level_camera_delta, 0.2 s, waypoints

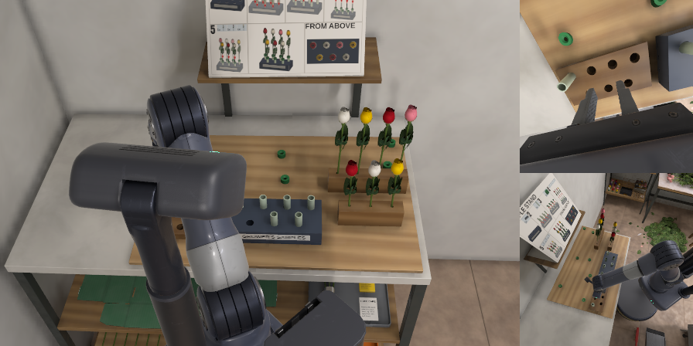R -263 1085 985, 0 100 0, 100 0 -6, 34. Base. Camera 2014, -3 72 69, 100 5 0

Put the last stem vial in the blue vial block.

R460500510500499500500
